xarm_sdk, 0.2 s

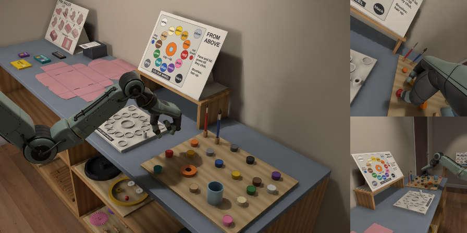R 667 -259 111, 3 -1 -100, 91 -41 3, 17, tips 20 30 148, 20 80 149, 8 52 88, -13 48 79. Base. Camera -131 -1004 831, 64 57 -51, 67 -74 2
arm.set_servo_cartesian([666.9, -259.2, 111.2, 178.5, -0.2, 65.8])
arm.set_gripper_position(129)
arm.move_thumb(19.7, 29.7, 148.4)
arm.move_index(20.3, 80.0, 149.4)
arm.move_middle(7.9, 52.4, 88.2)
arm.move_ring(-13.4, 48.4, 78.6)
base.move(0.0, 0.0, 0.0)

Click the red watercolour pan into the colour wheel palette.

arm.set_servo_cartesian([665.6, -277.4, 89.4, 178.0, 0.0, 65.4])
arm.set_gripper_position(162)
arm.move_thumb(19.6, 27.3, 148.4)
arm.move_index(20.1, 84.7, 149.6)
arm.move_middle(7.9, 52.4, 90.2)
arm.move_ring(-13.4, 48.5, 80.3)
